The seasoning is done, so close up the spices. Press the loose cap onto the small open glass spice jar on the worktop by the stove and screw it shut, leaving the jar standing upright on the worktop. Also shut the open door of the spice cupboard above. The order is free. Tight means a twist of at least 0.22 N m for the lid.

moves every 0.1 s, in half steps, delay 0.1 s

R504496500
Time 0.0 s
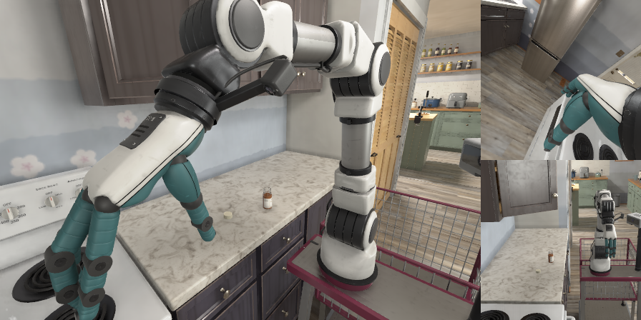C518 R481538291500600500429500430096t515488623i521606624m504606625r487607622e568492378

hold
Ri501500500r500489501
Ri502500500m501500500r500458494
Ri502500500m502500500r502437467
Rr503450448
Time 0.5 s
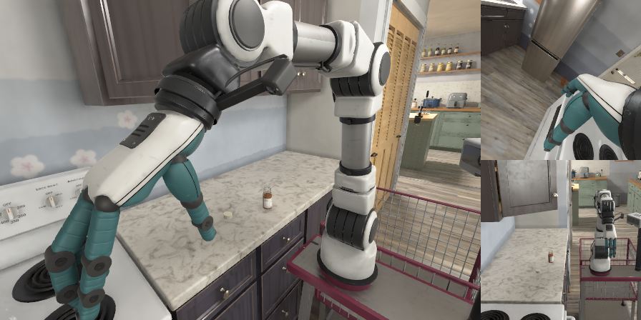C518 R481538291500600500429500429096t515488623i523605624m505606625r488561613e568492378

Rr502479458
Rr501497480
Rr500499493
Rr500500495
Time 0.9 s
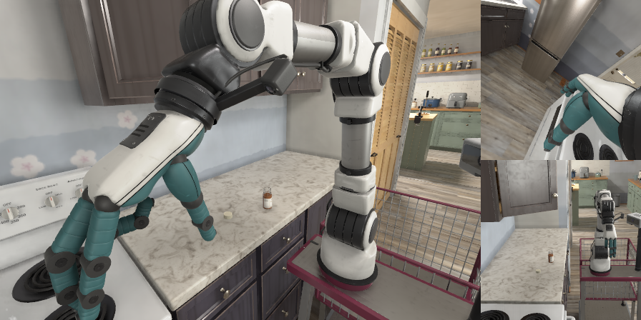C518 R481538291500600500429500429096t515488623i523606624m506606625r490540571e568492378

R500496504
R487494517506502504500
R467488540515508509500
R445480566523514512500
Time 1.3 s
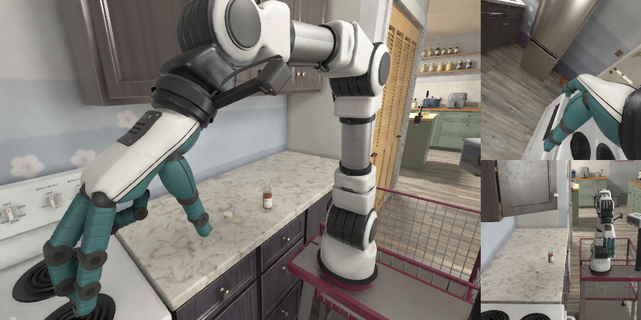C518 R477537295497600505427501431096t515488623i523606624m506606625r490540566e568493377

R426470594531518516500
R412456621538524521500
R406440647546534524500e470506496
R409424667550542526500e466506497
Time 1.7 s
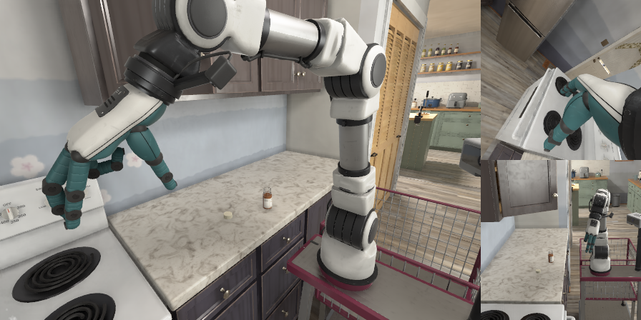C518 R458528321487594533415507447096t515488623i523606624m506606625r490540566e563493376

R422410680550546526500e466506497
R439400682548550526500e468508497
R460396675544552526500e468508499
R479396659540552525500e472506502
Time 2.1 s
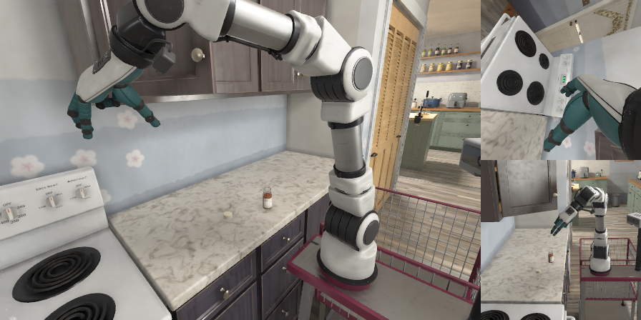C518 R444508360490575566402502482096t515488623i523606624m506606625r490540566e557495376

R497404636536546523500e474506502
R508422603529538516500e480506500
R512440575521528514500e484504501
R509468539511516507500
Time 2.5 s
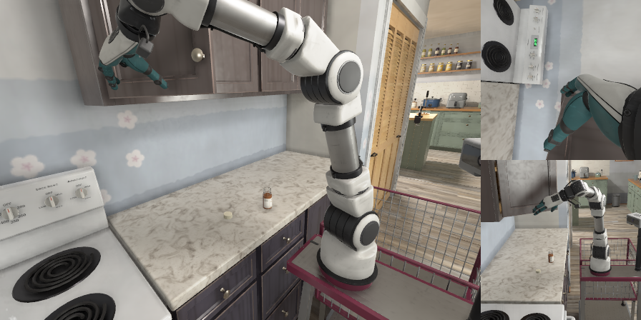C518 R444491385502559580401490510096t515488623i523606624m506606625r490540566e552496377

R507486515506506502500
hold
hold
hold
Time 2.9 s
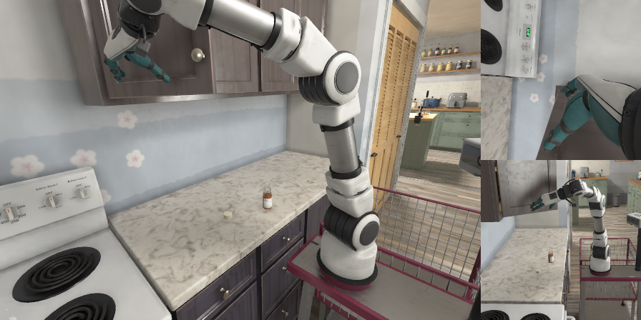C518 R444490387504557582401489513096t515488623i523606624m506606625r490540566e552496377

hold
hold
R506494498
R508492499
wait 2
R509498507t500502501i500497501m500498500
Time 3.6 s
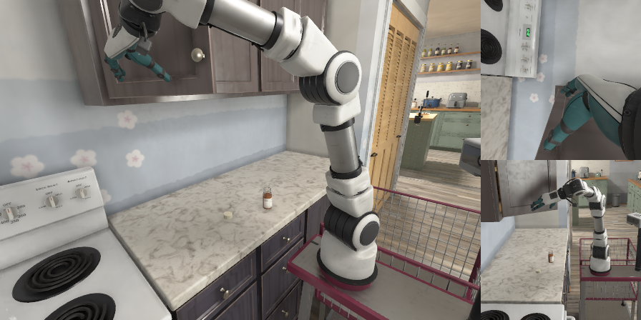C518 R445489387504557582401489513096t515488623i523606624m506606625r490540566e552496377

R515498515t500505501i500492501m500495500
R520496528t500504501
R525496538t500507501i500495500m500495500
R531496545t500506500i500496500m500495500
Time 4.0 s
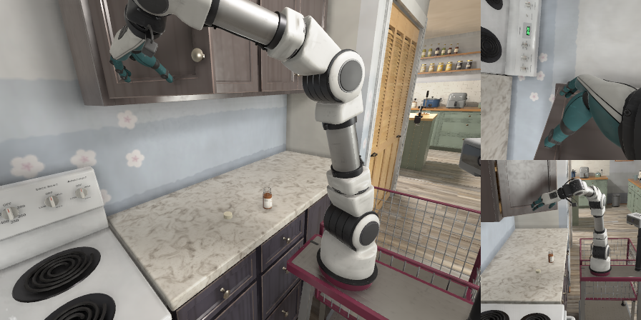C518 R447489390504557582401489513093t515492624i523598626m506602625r490540566e555495379

R532496547500498500500t500505500i500495500m500495500
R530496551500494500500t500504500i501495500m500495500
R526496552500488502500t500505500i501495500m500495500
R524496556500484502500t500505500i500495500m500495500
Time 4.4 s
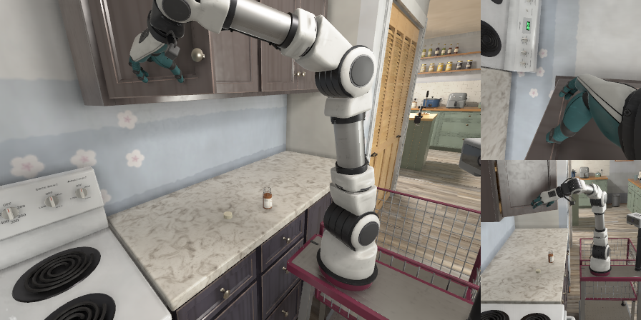C518 R452489400502557582401489511081t515498624i523592625m506596625r490540566e564492384

R523498560500478500500t499505500i500495500m500495500
R519496564500474500500t499505500i500495500m500495500
R517496570498470500500t499505500i500495500m500495500
R512498575498464500500t499505500i500495500m501495500
